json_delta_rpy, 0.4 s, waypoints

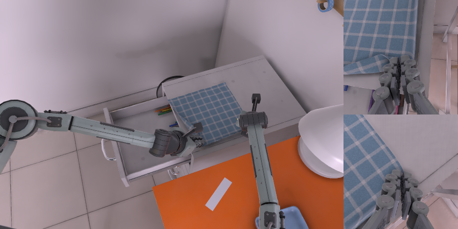R 839 -253 140, 51 -2 -86, -5 -100 0, 3. L 699 -114 143, 58 -30 -76, -45 -89 0, 2. Camera 296 -208 962, 48 24 -85, 43 -90 -1

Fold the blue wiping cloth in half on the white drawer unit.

{"right": {"position": {"x": -0.9, "y": -3.8, "z": -1.8}, "rotation": {"roll": -0.1, "pitch": 0.6, "yaw": 0.0}, "grip": 0.05}, "left": {"position": {"x": -4.2, "y": -0.5, "z": -3.6}, "rotation": {"roll": 0.2, "pitch": 0.4, "yaw": -0.7}, "grip": 0.04}}
